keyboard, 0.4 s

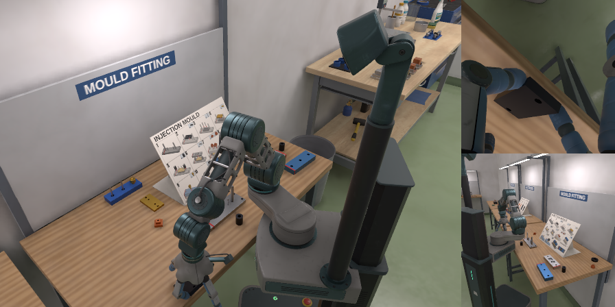R -114 920 590, -5 100 4, -66 0 -75, 44, tips 0 -31 157, 100 0 155, 0 32 158, -97 0 156. Base. Camera 1819, 0 59 81, 100 1 0

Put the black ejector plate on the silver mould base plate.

> a15 r19 w12 l1 x14 index -3 0 0
